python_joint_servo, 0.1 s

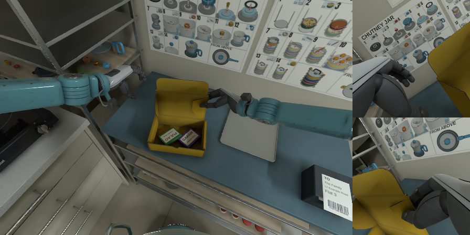R joints 69 45 -99 85 38 5 113, 550 -100 153, 0 91 -42, 99 -5 -9, 1, tips 15 38 123, 21 54 125, 4 54 124. L joints 86 49 -107 100 6 -19 93, 579 138 208, 33 -36 -87, -81 36 -46, 58, tips 15 -10 125, 21 -83 125, 4 -83 125. Torso joints 390. Base. Head 0 52. Camera 117 0 620, 62 0 -79, 0 -100 0
right.servo_j([1.203, 0.784, -1.727, 1.488, 0.656, 0.091, 1.965])
right.gripper.move(0.001)
right.move_thumb(0.015, 0.038, 0.123)
right.move_index(0.021, 0.054, 0.125)
right.move_middle(0.004, 0.054, 0.124)
left.servo_j([1.506, 0.853, -1.862, 1.744, 0.112, -0.325, 1.627])
left.gripper.move(0.058)
left.move_thumb(0.015, -0.010, 0.125)
left.move_index(0.021, -0.083, 0.125)
left.move_middle(0.004, -0.083, 0.125)
torso.move(0.390)
base.move(0.000, 0.000, 0.000)
head.move(0.000, 0.908)

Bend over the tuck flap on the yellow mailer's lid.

right.servo_j([1.205, 0.784, -1.730, 1.487, 0.656, 0.092, 1.966])
right.gripper.move(0.000)
right.move_thumb(0.015, 0.054, 0.118)
right.move_index(0.020, 0.044, 0.121)
right.move_middle(0.005, 0.049, 0.121)
left.servo_j([1.625, 0.770, -1.945, 1.825, 0.220, -0.553, 1.573])
left.move_thumb(0.015, -0.010, 0.124)
head.move(0.002, 0.908)
